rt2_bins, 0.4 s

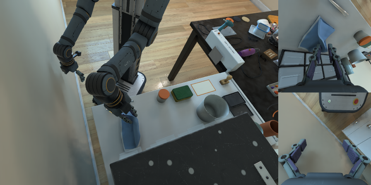R 314 -155 654, 0 0 -100, 0 100 0, 106. L 462 288 885, -10 44 -89, -96 19 21, 21. Camera 655 334 1450, -48 -10 -87, -42 90 13

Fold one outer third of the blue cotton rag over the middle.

0 128 128 128 128 128 128 0 123 132 129 113 86 160 203
